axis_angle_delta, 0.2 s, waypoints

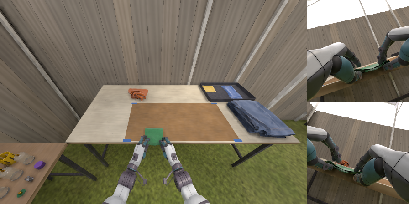R 477 -62 809, 76 39 -52, 56 0 83, 8, tips 22 48 153, 30 73 156, 5 80 154. L 475 45 811, 76 -39 -52, -56 0 -83, 23, tips 22 -50 152, 31 -90 158, 4 -98 157. Base. Head 0 42. Camera 118 0 1551, 74 0 -67, 0 -100 0

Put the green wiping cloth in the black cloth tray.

right rotation: -0.08 1.00 0.06 0.3; gripper: 0.2; thumb: 0.0 0.0 0.0; index: 0.0 -0.6 -0.2; middle: 0.0 -0.7 -0.1
left position: 0.0 0.0 0.0; rotation: -0.53 0.85 0.00 0.4; gripper: 1.6; thumb: 0.0 0.1 0.0; index: 0.0 1.1 -0.2; middle: 0.0 0.7 0.0
base: 0.1 0.0 0.0
head: 0.0 -0.1
